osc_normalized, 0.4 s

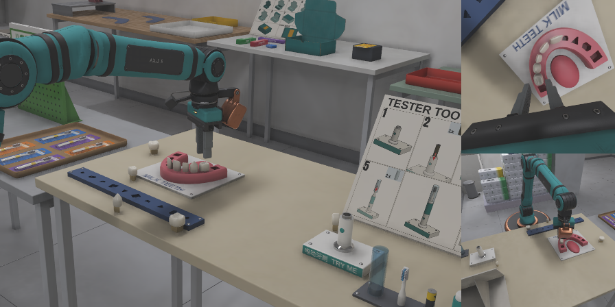R 822 233 887, 0 -1 -100, 11 99 -1, 30. Camera 93 -993 1404, 52 78 -34, 84 -54 2

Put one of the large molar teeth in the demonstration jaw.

[-0.226, -0.238, 0.026, 0.012, 0.001, 0.111, 0.30]
